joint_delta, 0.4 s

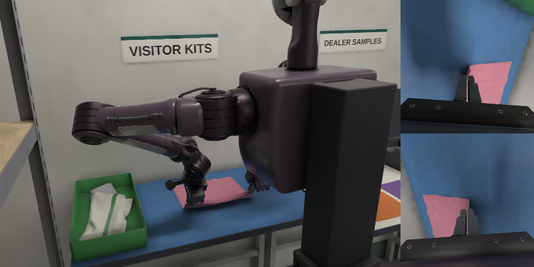R joints 98 2 -129 124 -71 -40 128, 366 -58 54, 52 -3 -85, -85 6 -53, 2. L joints 85 62 -125 134 -37 -54 45, 383 186 54, 53 -4 -85, 85 -5 53, 3. Torso joints 745. Base. Camera -578 525 628, 88 -36 -30, -38 -92 -3

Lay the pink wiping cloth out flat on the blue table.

R428435464477465452584501 L385543457496778448238502 B500500500
